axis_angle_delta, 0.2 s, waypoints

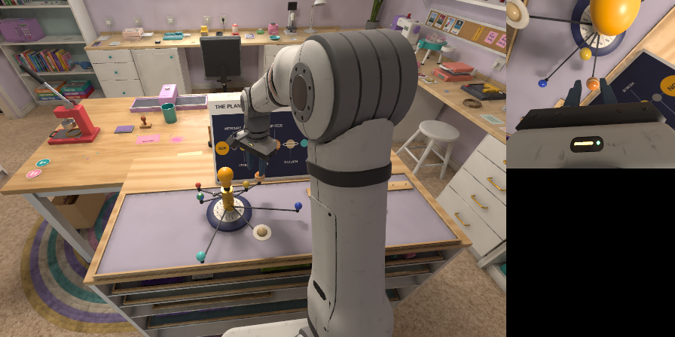R 550 69 157, 0 0 -100, 73 68 0, 34. Base. Camera 6 141 658, 73 -8 -67, -11 -99 0

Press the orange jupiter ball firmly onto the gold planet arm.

position: 1.6 -1.6 -3.1; rotation: -0.50 -0.02 -0.86 0.5; gripper: 4.6
base: 0.0 0.0 0.0
